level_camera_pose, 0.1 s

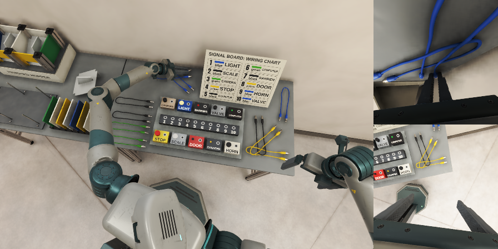R 421 778 90, 0 100 0, 87 0 -50, 128. L -6 1141 794, 75 57 33, -40 0 91, 12. Base. Camera 1157, 0 94 35, 100 0 0
R605694273500600500587500450128 L498785448575557533460500591012 B500500500

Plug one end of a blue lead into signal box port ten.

L498785449575558533459500591000
